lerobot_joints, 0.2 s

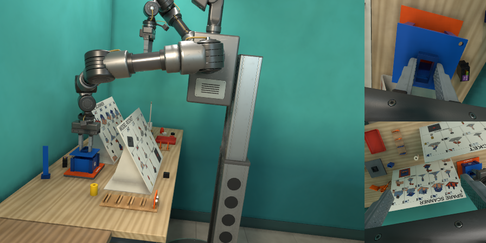R joints 136 27 -87 128 -81 46 -164, 354 -157 543, 0 0 -100, 0 100 0, 110. L joints 80 9 -109 72 -68 -3 64, 555 108 109, 0 0 -100, 100 0 0, 29. Torso joints 852. Base. Camera 120 1257 546, 2 -97 -23, -99 -4 10
{"right_j1.pos": 135.6, "right_j2.pos": 27.3, "right_j3.pos": -87.5, "right_j4.pos": 128.0, "right_j5.pos": -80.8, "right_j6.pos": 46.0, "right_j7.pos": -164.4, "right_grip.pos": 100, "left_j1.pos": 80.2, "left_j2.pos": 9.4, "left_j3.pos": -108.6, "left_j4.pos": 72.3, "left_j5.pos": -67.9, "left_j6.pos": -3.0, "left_j7.pos": 64.2, "left_grip.pos": 26, "t1.pos": 852.0, "forward.pos": 0.0, "left.pos": 0.0, "turn_left.pos": 0.0}

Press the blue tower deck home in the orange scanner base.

{"right_j1.pos": 135.6, "right_j2.pos": 27.3, "right_j3.pos": -87.5, "right_j4.pos": 128.0, "right_j5.pos": -80.8, "right_j6.pos": 46.0, "right_j7.pos": -164.4, "right_grip.pos": 100, "left_j1.pos": 80.0, "left_j2.pos": 9.3, "left_j3.pos": -108.6, "left_j4.pos": 72.1, "left_j5.pos": -67.7, "left_j6.pos": -3.1, "left_j7.pos": 64.0, "left_grip.pos": 0, "t1.pos": 852.0, "forward.pos": 0.0, "left.pos": 0.0, "turn_left.pos": 0.0}
